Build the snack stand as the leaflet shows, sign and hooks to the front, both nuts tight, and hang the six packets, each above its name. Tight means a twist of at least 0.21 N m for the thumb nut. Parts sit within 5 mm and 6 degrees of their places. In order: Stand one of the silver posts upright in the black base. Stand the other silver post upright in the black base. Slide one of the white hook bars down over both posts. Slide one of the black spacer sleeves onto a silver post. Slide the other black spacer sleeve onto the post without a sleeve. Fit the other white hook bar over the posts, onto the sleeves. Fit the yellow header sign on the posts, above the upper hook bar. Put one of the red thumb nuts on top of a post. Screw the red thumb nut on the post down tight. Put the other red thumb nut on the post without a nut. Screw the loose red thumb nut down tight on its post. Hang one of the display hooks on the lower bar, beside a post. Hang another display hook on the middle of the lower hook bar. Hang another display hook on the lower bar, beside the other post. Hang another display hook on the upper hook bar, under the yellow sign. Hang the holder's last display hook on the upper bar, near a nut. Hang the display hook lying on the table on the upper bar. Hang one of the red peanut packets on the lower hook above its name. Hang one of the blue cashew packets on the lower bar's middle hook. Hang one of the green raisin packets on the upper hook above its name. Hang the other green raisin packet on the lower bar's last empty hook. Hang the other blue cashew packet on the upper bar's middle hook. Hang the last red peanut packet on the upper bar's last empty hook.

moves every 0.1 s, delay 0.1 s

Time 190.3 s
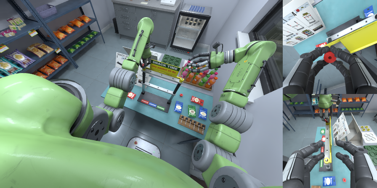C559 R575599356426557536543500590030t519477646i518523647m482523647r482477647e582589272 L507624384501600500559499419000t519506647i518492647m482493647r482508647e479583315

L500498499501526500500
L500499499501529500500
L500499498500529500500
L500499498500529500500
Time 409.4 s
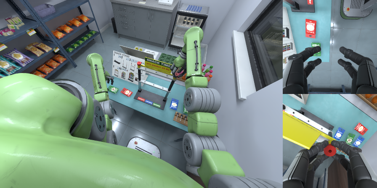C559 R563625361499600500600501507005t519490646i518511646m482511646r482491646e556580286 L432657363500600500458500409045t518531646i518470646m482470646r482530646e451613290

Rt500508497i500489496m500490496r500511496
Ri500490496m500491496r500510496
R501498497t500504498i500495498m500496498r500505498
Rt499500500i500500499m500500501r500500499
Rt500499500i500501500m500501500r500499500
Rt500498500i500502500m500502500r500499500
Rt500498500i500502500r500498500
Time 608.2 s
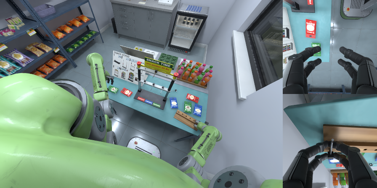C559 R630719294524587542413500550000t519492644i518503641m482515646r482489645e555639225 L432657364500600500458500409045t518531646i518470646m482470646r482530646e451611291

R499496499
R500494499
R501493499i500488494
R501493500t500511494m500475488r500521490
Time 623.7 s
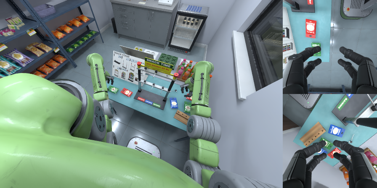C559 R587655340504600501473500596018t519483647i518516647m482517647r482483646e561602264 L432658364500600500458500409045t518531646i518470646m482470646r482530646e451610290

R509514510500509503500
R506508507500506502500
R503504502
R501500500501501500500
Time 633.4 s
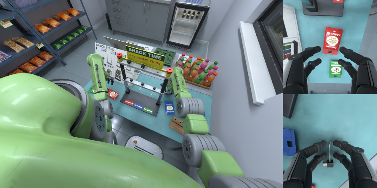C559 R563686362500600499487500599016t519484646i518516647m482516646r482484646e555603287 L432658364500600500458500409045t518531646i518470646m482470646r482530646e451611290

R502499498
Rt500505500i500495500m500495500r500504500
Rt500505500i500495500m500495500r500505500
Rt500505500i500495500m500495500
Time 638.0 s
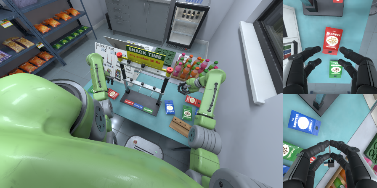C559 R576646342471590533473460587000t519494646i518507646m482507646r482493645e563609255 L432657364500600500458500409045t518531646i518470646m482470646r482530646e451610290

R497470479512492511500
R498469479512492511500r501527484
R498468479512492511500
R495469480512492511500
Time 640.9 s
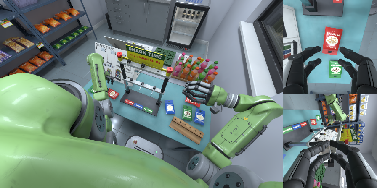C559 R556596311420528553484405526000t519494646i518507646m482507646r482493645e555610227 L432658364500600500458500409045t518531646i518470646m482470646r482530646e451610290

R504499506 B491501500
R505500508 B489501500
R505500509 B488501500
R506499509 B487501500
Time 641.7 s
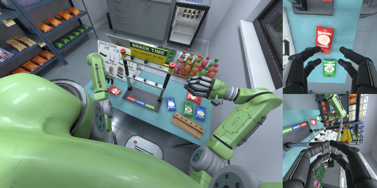C559 R560596319420528553484405526000t519494646i518507646m482507646r482493645e561609234 L432657364500600500458500409045t518531646i518470646m482470646r482530646e451610291

R508499513i501471483m501469480r501527485 B483501500
R508499513i501471483m501469480r501527484 B483501500
R507499513 B483501500
R507499513 B483501500
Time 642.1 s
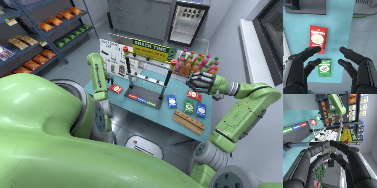C559 R564596325420528553484405526000t519494646i518507646m482507646r482493646e565608239 L432658364500600500458500409045t518531646i518470646m482470646r482530646e451610290

R508500513i501471483m501469480r501527484 B484501500
R508499512i501471483m501469480r501527484 B485501500
R507500512i501471483m501469480r501527484 B485501500
R507500511i501471483m501469480r501527484 B485501500
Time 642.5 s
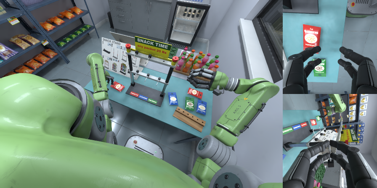C559 R567596331420528553484405526000t519494646i518507646m482507646r482493646e569607244 L432657364500600500458500409045t518531646i518470646m482470646r482530646e451610291

R506499509i501471483m501469480r501527484 B487501500
R505498508i501471483m501469480r501527484 B488501500
R505500508i501471483m501469480r501527484 B489501500
R504500508i501471483m501469480r501527484 B491501500
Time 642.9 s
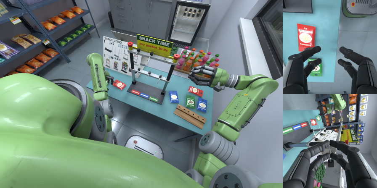C559 R570596336420528553484405526000t519494646i518507646m482507646r482493646e572606248 L432657364500600500458500409045t518531646i518470646m482470646r482530646e451610291

R503500506i501471483m501469480r501527484 B493500500
R503499504i501471483m501469480r501527484 B494500500
R503500502i501471483m501469480r501527484 B495500500
R501499500i501472483m501469480r501527484
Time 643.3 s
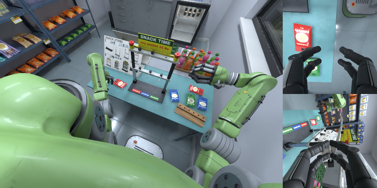C559 R571596338420528553484405526000t519494646i518507646m482507646r482493646e574605250 L432658364500600500458500409045t518531646i518470646m482470646r482530646e451610290

Ri501472483m501469480r501527484
Ri501471483m501469480r501527484
Ri501471483m501469480r501527484
Ri501472483m501469480r501527484
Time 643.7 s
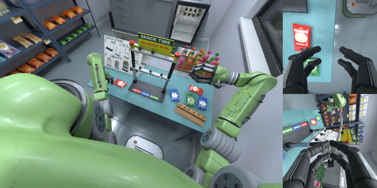C559 R572596339420528553484405526000t519494646i518507646m482507646r482493646e574605250 L432657364500600500458500409045t518531646i518470646m482470646r482530646e451610291

Ri501472483m501469480r501527484
Ri501472483m501469480r501527484
Ri501472483m501469480r501527484
Ri501472483m501469480r502527484
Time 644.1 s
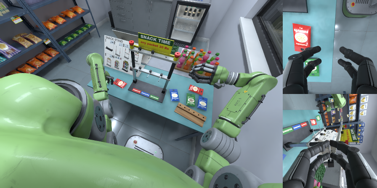C559 R571596339420528553484405526000t519494646i518507646m482507646r482493646e574605250 L432657364500600500458500409045t518531646i518470646m482470646r482530646e451610290

Ri502472483m501469480r502527484
Ri502472483m501469480r502527484
Ri502472483m501469480r502527484
R497497498502499502500i502472483m501469480r502527484
R492495497505497504500i502472483m502469480r502527484
R487492496507495506500i502472483m502469480r502527484
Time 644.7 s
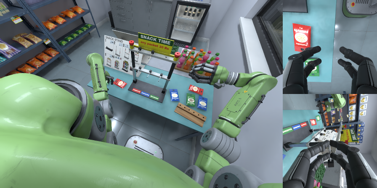C559 R571596339420527553485404525000t519494646i518507646m482507646r482493646e574605250 L432657364500600500458500409045t518531646i518470646m482470646r482530646e451610290

R483490494510493508500i502472483m502469480r502527484
R481489495510493509500i502472483m502469480r502527484
R479488496509493509500i502472483m502469480r502527484
R475489499507495507500i502472483m502469480r502527484
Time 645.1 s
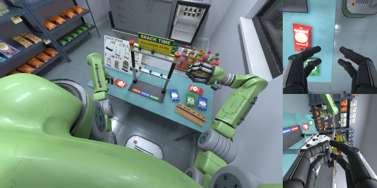C559 R564592337413512548493401512000t519494646i518507646m482507646r482493646e572608250 L432657364500600500458500409045t518531646i518470646m482470646r482530646e451610290

R471491502505497504500i502472483m502469480r502527484
R468492504i502472483m502469480r502527484
R468491505501499501500i502472483m502469480r502527484
R469493507t498521487i502472483m502469480r502527484
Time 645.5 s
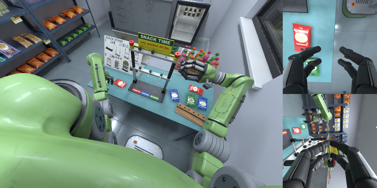C559 R552588339410503544499400504000t519494646i518507646m482507646r482493646e567610249 L432657364500600500458500409045t518531646i518470646m482470646r482530646e451610290

R471495509i502472483m502469480r502527484
R473498512i502472483m502469480r502527484
R474501515i502472483m502469480r502527484
R479503517i502472483m502469480r502527484
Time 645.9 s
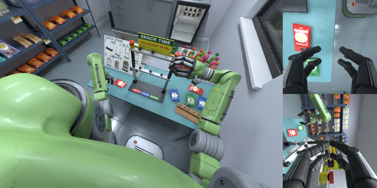C559 R540586343410502544500400504000t518494646i518507646m482507646r482493646e563610251 L432658364500600500458500409045t518531646i518470646m482470646r482530646e451610290

R486503517i502472483m502469480r502527484
R493501515i502472483m502469480r502527484
R498500512i502472483m502469480r502527484
R501499506i502472483m502469480r502527484
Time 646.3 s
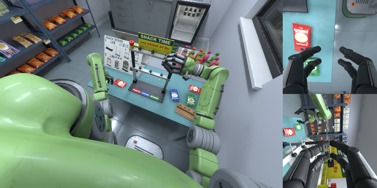C559 R533587351410502543500400504000t518494646i518507646m482507646r482493646e562610255 L432658364500600500458500409045t518531646i518470646m482470646r482530646e451610290

R501499501i502472483m502469480r502527484
Ri502472483m502469480r502527484
Ri502472483m502469480r502527484
Ri502472483m502469480r502527484
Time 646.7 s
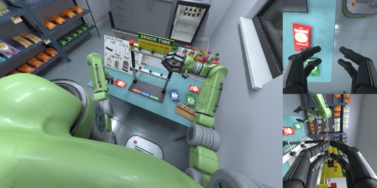C559 R533587353410502544500400504000t518494646i518507646m482507646r482493646e562609257 L432658364500600500458500409045t518531646i518470646m482470646r482530646e451610290

Ri502472483m502469480r502527484
Ri502472483m502469480r502527484
Rt499521488i502472483m502469480r502527484
Ri502472483m502469480r502527484
R501500500i502472483m502469480r502527484
R501501501i502472483m501469480r502527484
R502501503i502472483m501469480r502527484
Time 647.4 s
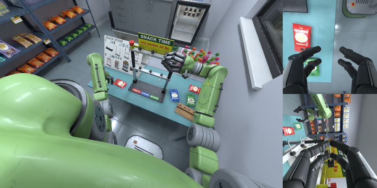C559 R533587353410502544500400504000t519494646i518507646m482507646r482493646e563609257 L432658364500600500458500409045t518531646i518470646m482470646r482530646e451610290

R502501504i502472483m501469480r502527484
R503501504i502472483m501469480r502527484
R503501504i502472483m501469480r502527484
R503501504i502472483m501469480r502527484
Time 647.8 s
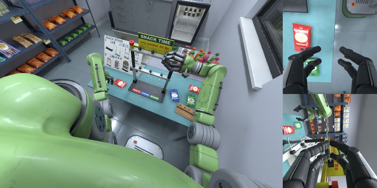C559 R534588355410502544500400504000t519494646i518507646m482507646r482493646e563609259 L432658364500600500458500409045t518531646i518470646m482470646r482530646e451610290

R503501503i502472483m501469480r502527484
R502501502500501499500i502472483m501469480r502527484
R501500501i502472483m501469480r502527484
R501499500i502472483m501469480r502527484
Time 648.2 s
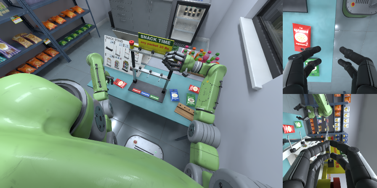C559 R535589357410502544499400504000t519494646i518507646m482507646r482493646e564608260 L432658364500600500458500409045t518531646i518470646m482470646r482530646e451610290

Ri501472483m501469480r501527484
Ri501472483m501469480r501527484
Ri501472483m501469480r501527484
Ri501472483m501469480r501527484
Ri501472483m501469480r501527484
Ri501472483m501469480r501527484
Ri501472483m501469480r501527484
Ri501472483m501469480r501527484
R500500499i501472483m501469480r501527484
R500500498i501472483m501469479r501527483
R500501498i501472483m501469479r501527483
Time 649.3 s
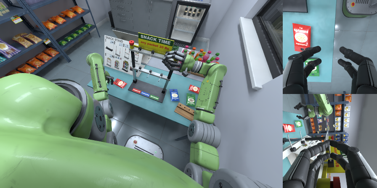C559 R535589358410503544499400504000t519494646i518507646m482507646r482493646e564608260 L432658364500600500458500409045t518531646i518470646m482470646r482530646e451610290

R500501498i501472483m501469480r501527484
R500502498i501472483m501469480r501527484
R500502497i501472483m501469480r501527484
R500502498i501472483m501469480r501527484
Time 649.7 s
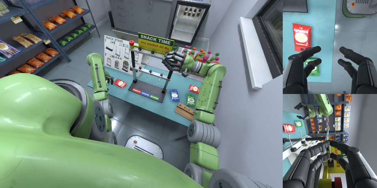C559 R535589358410503544499400504000t519494646i518507646m482507646r482493646e564609260 L432658364500600500458500409045t518531646i518470646m482470646r482530646e451610290

R500502499i501472483m501469480r501527484
R500502499i501472483m501469480r501527484
R500502498i501472483m501469480r501527484
R500502498i501472483m501469480r501527484
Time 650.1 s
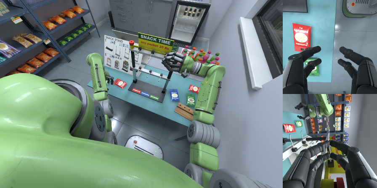C559 R535590357410503545499400504000t519494646i518507646m482507646r482493646e564609260 L432658364500600500458500409045t518531646i518470646m482470646r482530646e451610290

R500502498i501472483m501469480r501527484
R500502499i501472483m501469480r501527484
Ri501472483m501469480r501527484
R500501499i501472483m501469480r501527484
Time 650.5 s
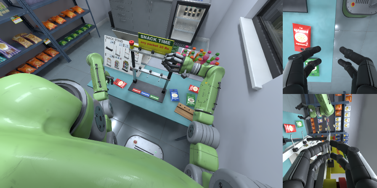C559 R535592357411503545499400504000t519494646i518507646m482507646r482493646e564610259 L432658364500600500458500409045t518531646i518470646m482470646r482530646e451610290

R500502499i501472483m501469480r501527484
R501503499i501472483m501469480r501527484
R501503499i501472483m501469480r501527484
Ri501472483m501469480r501527484
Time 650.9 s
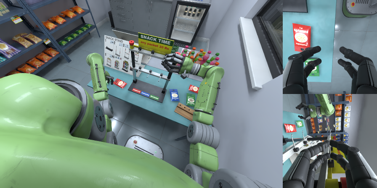C559 R535593358411503545499400504000t519494646i518507646m482507646r482493646e564610260 L432658364500600500458500409045t518531646i518470646m482470646r482530646e451610290

R500503499i501472483m501469480r501527484
Ri501472483m501469480r501527484
R500499499500500500500i501472483m501468480r501526484
Ri501472483m501468480r501526485
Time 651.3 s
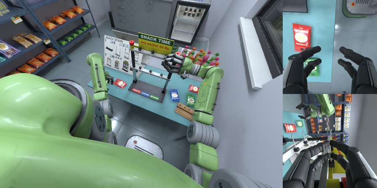C559 R535593358410502545499400503000t519494646i518507646m482508646r482494645e564610260 L432658364500600500458500409045t518531646i518470646m482470646r482530646e451610291

Ri501472483m501468480r501526485
Ri501472483m501468480r501526485
Ri501472483m501468479r501526484
Ri501472483m501468479r501526484
Rt499518490i501475486m501472483r501523487
Rt500508496i501489495m501487494r501510495
Rt500499500i500500501m500500501r500500501
Rt500499500i500501500m500501500r500499500
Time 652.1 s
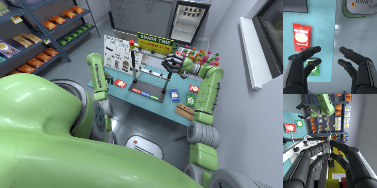C559 R535593357411503545499400504000t519493646i518507646m482508646r482494646e564610260 L432658364500600500458500409045t518531646i518470646m482470646r482530646e451610290

Rt500499500i500502500m500501500r500499500
Rt500499499i500502499m500502499r500498499
Rt500496499i500504499m500504499r500496499
Rt500489500i500511500m500511500r500489500
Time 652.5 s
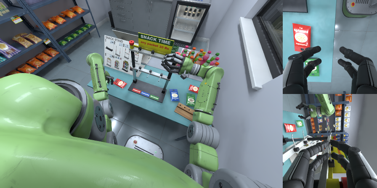C559 R535593357411503545499400504003t519491646i518510647m482510647r482491646e564610259 L432658364500600500458500409045t518531646i518470646m482470646r482530646e451610290

Rt500487501i500512500m500512500r500487501
hold
Ri500505500
hold
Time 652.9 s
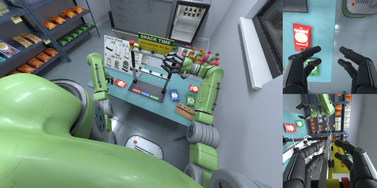C559 R535593357410503545499400504027t519478647i518521646m482521646r482479646e564610259 L432658364500600500458500409045t518531646i518470646m482470646r482530646e451610290

hold
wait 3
R504500495
R508500492
R512500490
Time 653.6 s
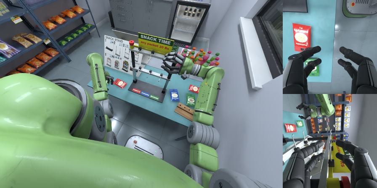C559 R536593356411503545499400504030t519477647i518523646m482523646r482478647e564610259 L432658364500600500458500409045t518531646i518470646m482470646r482530646e451610290

R514499489
R515500487
R516500484
R521499479
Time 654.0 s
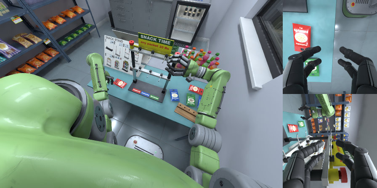C559 R542593352411503545499400504030t519477647i518523646m482523646r482478647e565611256 L432658364500600500458500409045t518531646i518470646m482470646r482530646e451610290

R525500476
R527504479499499497500
R527508484498498494500
R524513491497498490500
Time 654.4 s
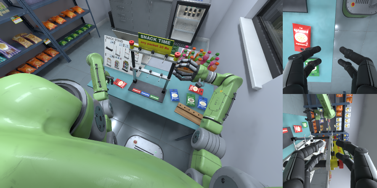C559 R552595343411506545496400505030t519477647i518523646m482523646r482478647e568612252 L432657364500600500458500409045t518531646i518470646m482470646r482530646e451610291

R520517496495498487500
R518519499495498485500
R518519501495498484500
R517520501494498484500
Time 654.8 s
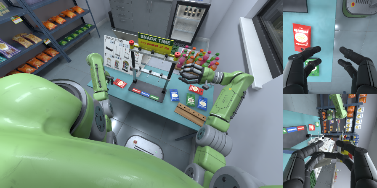C559 R560603342412525541478403511030t519477647i518523646m482523646r482478647e572609254 L432658364500600500458500409045t518531646i518470646m482470646r482530646e451610290

R516522501494498484500
R516522501495498483500
R517522502495498483500
R517523502494498483500
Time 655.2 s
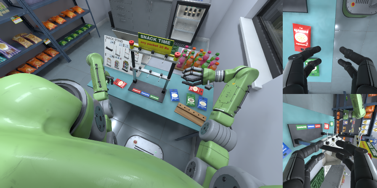C559 R568613342420548535456412518030t519477647i518523646m482523646r482478647e575605259 L432657364500600500458500409045t518531646i518470646m482470646r482530646e451610290

R516523502494498483500
R517521501495498483500
R519518500495498484500
R521512500495498484500
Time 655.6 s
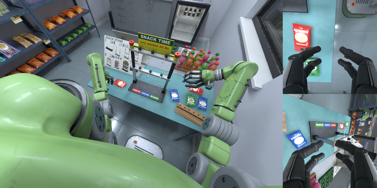C559 R576623343432568528436427523030t519477647i518523646m482523646r482478647e577602263 L432658364500600500458500409045t518531646i518470646m482470646r482530646e451610290

R523508500495498483500
R525505500495498483500e502484510 Le500501501
R526505499495499483500e501483509 Le500502501
R526505499495499483500e501486509 Le500502501
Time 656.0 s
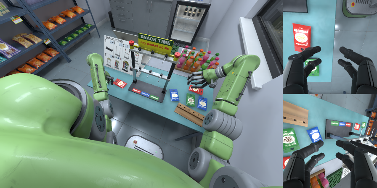C559 R586628343449584519420445526030t519477647i518523646m482523646r482478647e578598267 L432658364500600500458500409045t518531646i518470646m482470646r482530646e451611290

R526505498495498483500e501490510 Le500502501
R526505499495498483500e501493510
R526507499495498483500e500496510
R526507499495498483500e499498510
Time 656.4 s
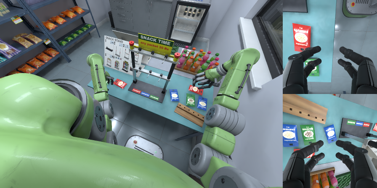C559 R598631342470595511409468527030t519477647i518523646m482523646r482478647e579593271 L432658364500600500458500409045t518531646i518470646m482470646r482530646e451612290

R525506500495498484500e499499510 Le500497500
R523505499495499485500e499499509
R520504499496499487500e498500507
R515504499497499489500e498502505
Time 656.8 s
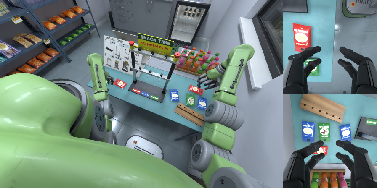C559 R609634342491600502404491527030t519477647i518523646m482523646r482478647e579591275 L432658364500600500458500409045t518531646i518470646m482470646r482530646e451611290

R510503500499499492500e498502504
R505502500
R502500499500500499500
hold
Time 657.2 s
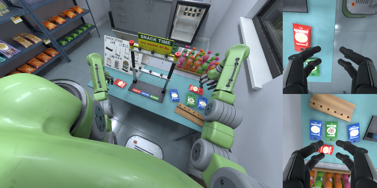C559 R613635342500600500403500526030t519477647i518523646m482523646r482478647e578591276 L432658364500600500458500409045t518531646i518470646m482470646r482530646e451611290

hold
R499500498
hold
L501499499
